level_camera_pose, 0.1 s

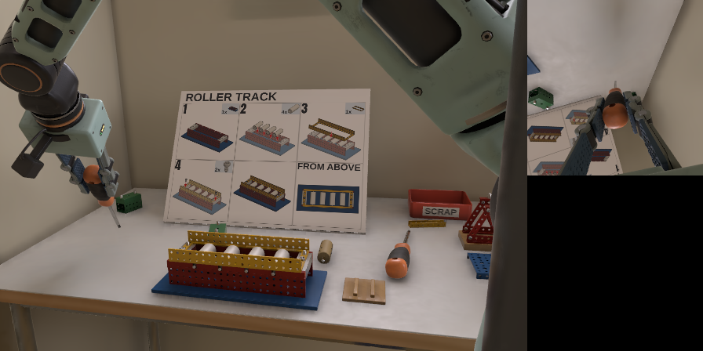R -281 200 733, -6 73 69, -99 -13 5, 31. Base. Camera 347, -1 26 97, 100 3 0
R430550433494573569401487505031 B500500500

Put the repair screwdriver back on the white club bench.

R430555432493571570400500491022
